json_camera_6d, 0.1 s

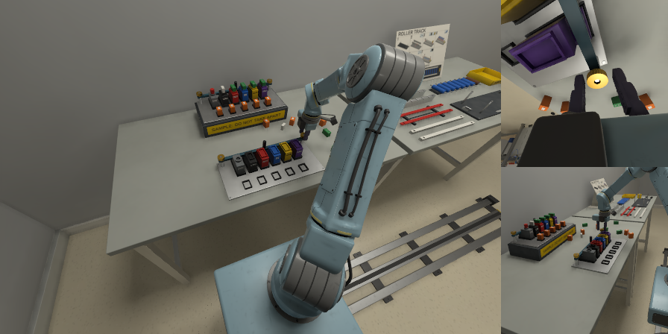R 230 -127 823, 0 65 76, -18 -75 63, 38. Base. Head -20 50. Camera 616, 0 -64 -77
{"arm": {"position": [0.230, -0.127, 0.823], "rotation": [-0.984, 0.132, -0.117, -0.176, -0.752, 0.635], "gripper": 0.038}, "base": [0.000, 0.000, 0.000], "head": [-0.358, 0.872]}

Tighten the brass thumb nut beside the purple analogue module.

{"arm": {"position": [0.237, -0.130, 0.825], "rotation": [-0.798, 0.460, -0.390, -0.602, -0.613, 0.511], "gripper": 0.038}, "base": [0.000, 0.000, 0.000], "head": [-0.358, 0.872]}
